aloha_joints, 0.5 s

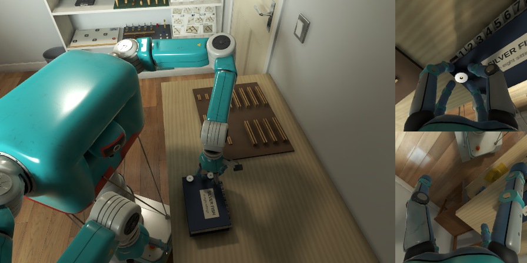R joints 69 69 -52 137 95 -97 54, 321 -240 899, -1 -2 -100, 88 48 -2, 126, tips 0 -72 123, 95 0 110, 0 72 123, -95 0 110. L joints 96 39 -93 105 94 -70 -151, 415 83 819, -1 0 -100, 58 -82 0, 37, tips 0 26 123, 25 0 123, 0 -25 123, -25 0 123. Torso joints 356. Base. Camera 526 -369 1549, -22 64 -74, 94 33 0
[1.670, 0.677, -1.617, 1.825, 1.638, -1.230, -2.641, 0.30, 0.000, 0.026, 0.123, 0.025, 0.000, 0.123, 0.000, -0.025, 0.123, -0.025, 0.000, 0.123, 1.197, 1.202, -0.915, 2.394, 1.659, -1.692, 0.942, 1.00, 0.000, -0.072, 0.123, 0.095, 0.000, 0.110, 0.000, 0.072, 0.123, -0.095, 0.000, 0.110, 0.356, 0.000, 0.000, 0.000]

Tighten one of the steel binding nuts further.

[1.663, 0.668, -1.628, 1.818, 1.632, -1.222, -1.454, 0.30, 0.000, 0.026, 0.123, 0.025, 0.000, 0.123, 0.000, -0.025, 0.123, -0.026, 0.000, 0.123, 1.185, 1.198, -0.925, 2.394, 1.641, -1.686, 0.940, 1.00, 0.000, -0.071, 0.123, 0.096, 0.000, 0.108, 0.000, 0.072, 0.124, -0.097, 0.000, 0.108, 0.361, 0.000, 0.000, 0.000]
